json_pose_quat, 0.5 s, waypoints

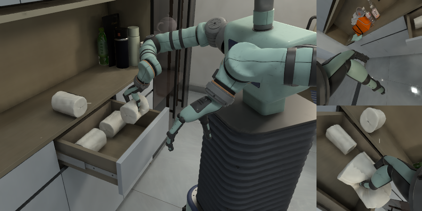R 494 -177 832, -9 10 -99, 70 -71 -13, 13, tips 14 17 105, 15 42 105, 1 43 107. L 480 301 1009, 0 -1 -100, -100 0 0, 81, tips 13 10 103, 18 -89 104, 3 -89 105. Camera 715 721 1367, -30 -82 -49, -94 34 1
{"right": {"position": [0.494, -0.177, 0.832], "rotation": [0.062, -0.923, -0.378, 0.025], "gripper": 0.013, "thumb": [0.014, 0.017, 0.105], "index": [0.015, 0.042, 0.105], "middle": [0.001, 0.043, 0.107]}, "left": {"position": [0.480, 0.301, 1.009], "rotation": [0.004, 0.706, -0.708, 0.002], "gripper": 0.081, "thumb": [0.013, 0.010, 0.103], "index": [0.018, -0.089, 0.104], "middle": [0.003, -0.089, 0.105]}}

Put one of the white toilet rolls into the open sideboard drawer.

{"right": {"position": [0.496, -0.178, 0.790], "gripper": 0.045, "thumb": [0.013, 0.010, 0.104], "index": [0.017, 0.070, 0.104], "middle": [0.004, 0.069, 0.105]}, "left": {"position": [0.480, 0.302, 1.009], "rotation": [0.000, 0.707, -0.707, -0.001]}}
